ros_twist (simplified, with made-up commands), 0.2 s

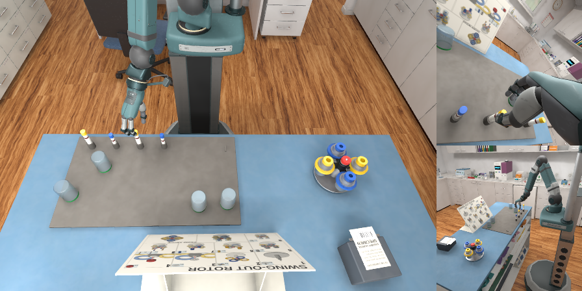R 473 -185 146, 3 -1 -100, 90 -44 3, 44, tips 15 17 125, 21 76 126, 4 76 125. Base. Camera 1039 51 862, -56 5 -83, 2 100 4

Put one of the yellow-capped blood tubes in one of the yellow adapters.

twist: {linear: {x: -0.019, y: -0.057, z: -0.052}, angular: {x: -0.01, y: 0.00, z: -0.13}}
gripper: {position: 0.044}
thumb: {thumb_x: 0.000, thumb_y: 0.000, thumb_z: 0.000}
index: {index_x: 0.000, index_y: 0.000, index_z: 0.000}
middle: {middle_x: 0.000, middle_y: 0.000, middle_z: 0.000}
cmd_vel: {linear: {x: 0.000, y: 0.000}, angular: {z: 0.00}}
